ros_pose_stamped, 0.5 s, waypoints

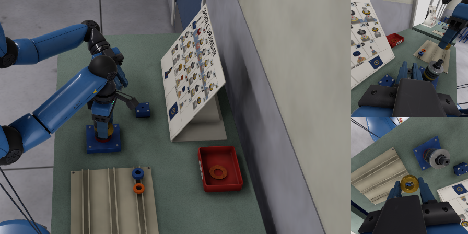R 458 57 1033, 0 -1 -100, 30 95 -1, 47. L 518 259 1019, 43 -83 -34, -89 -46 0, 14. Base. Camera 451 -1014 2175, 14 69 -71, 99 -13 6
right_pose: {position: {x: 0.4584, y: 0.0568, z: 1.0334}, orientation: {x: -0.151, y: -0.989, z: 0.003, w: 0.000}}
right_gripper: {position: 0.0472}
left_pose: {position: {x: 0.5176, y: 0.2593, z: 1.0194}, orientation: {x: 0.699, y: -0.425, z: 0.491, w: 0.298}}
left_gripper: {position: 0.0144}
base: {forward: 0.0000, left: 0.0000, turn_left: 0.000}

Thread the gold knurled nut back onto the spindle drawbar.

right_pose: {position: {x: 0.4535, y: 0.1058, z: 1.0427}, orientation: {x: 0.024, y: -1.000, z: 0.002, w: 0.001}}
right_gripper: {position: 0.0375}
left_pose: {position: {x: 0.5175, y: 0.2592, z: 1.0195}, orientation: {x: 0.699, y: -0.425, z: 0.491, w: 0.298}}
left_gripper: {position: 0.0004}
base: {forward: 0.0000, left: 0.0001, turn_left: 0.000}
